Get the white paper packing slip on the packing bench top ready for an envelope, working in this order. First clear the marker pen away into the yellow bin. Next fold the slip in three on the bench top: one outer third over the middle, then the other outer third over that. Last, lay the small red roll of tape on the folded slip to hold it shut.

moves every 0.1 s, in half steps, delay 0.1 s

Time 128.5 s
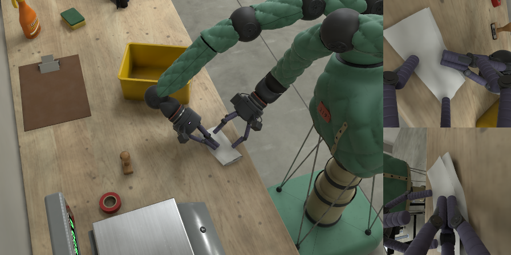C554 R517784439576553461437542435002e539702490 L523778446431560459448420469087e588663439

L526494453511500482500
L523502456511500482500
L514518472
L506532485
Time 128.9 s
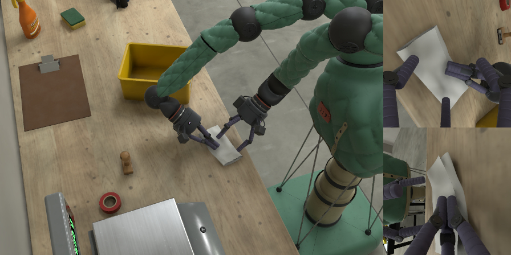C554 R517784439576553461437542435002e539702490 L527777439437568463441427465087e589657430

L503532495501500497500
L501512497
L506476500
R504496499 L513448500
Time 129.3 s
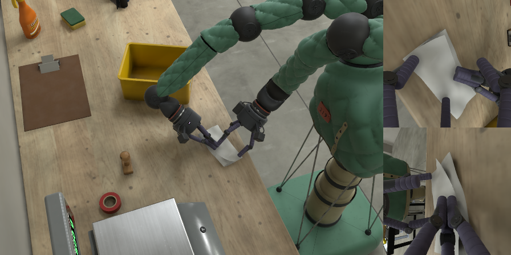C554 R517783439576553461437542435002e539702490 L527781437439571464439429464087e588659429

R504478501502500506500 L522428497
R503458503506500511500 L530428494
R496436508508500516500 L525452494
R487430511511500520500 L515474495
